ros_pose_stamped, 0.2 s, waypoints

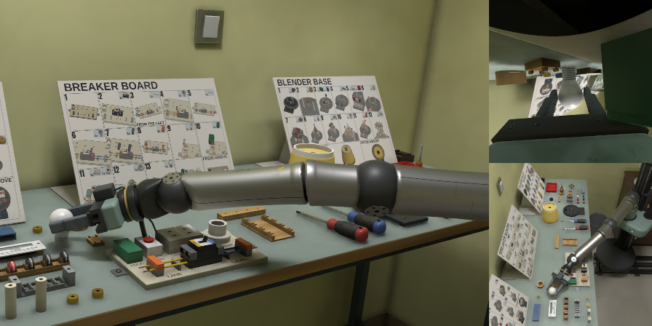R 986 44 52, 94 10 -32, -10 99 0, 51. Camera 601 1122 500, 5 -96 -27, -99 -7 9
pose: {position: {x: 0.9862, y: 0.0441, z: 0.0520}, orientation: {x: -0.042, y: 0.811, z: 0.030, w: 0.583}}
gripper: {position: 0.0507}

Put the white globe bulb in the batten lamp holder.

pose: {position: {x: 0.9862, y: 0.0444, z: 0.0521}, orientation: {x: -0.042, y: 0.811, z: 0.030, w: 0.583}}
gripper: {position: 0.0477}
